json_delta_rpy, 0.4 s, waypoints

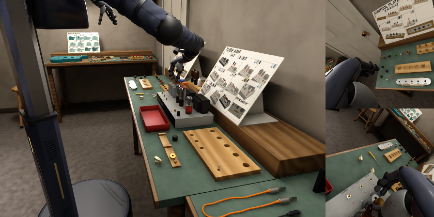R 509 -228 179, 0 10 -99, 14 99 10, 25, tips 28 29 123, 23 70 125, 7 70 125, -10 40 66, -22 39 59. L 455 331 455, 0 0 -100, -100 0 0, 96, tips 15 12 123, 21 -106 124, 4 -106 125, -13 -107 122, -28 -104 102. Base. Camera -290 -956 450, 64 66 -38, 72 -69 0

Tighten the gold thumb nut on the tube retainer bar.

{"right": {"position": {"x": 8.9, "y": -3.1, "z": 0.6}, "rotation": {"roll": 0.3, "pitch": -0.7, "yaw": 27.2}, "grip": 0.21, "thumb": {"thumb_x": -13.3, "thumb_y": -0.2, "thumb_z": 0.7}, "index": {"index_x": 0.0, "index_y": -5.0, "index_z": 0.0}, "middle": {"middle_x": 0.0, "middle_y": -5.0, "middle_z": 0.0}, "ring": {"ring_x": -0.1, "ring_y": -0.4, "ring_z": -0.5}, "little": {"little_x": 0.7, "little_y": 0.0, "little_z": -0.6}}, "left": {"position": {"x": 3.8, "y": -1.0, "z": -1.3}, "rotation": {"roll": 0.0, "pitch": 0.2, "yaw": 0.0}}, "base": {"forward": 0.4, "left": 0.0, "turn_left": 0.0}}
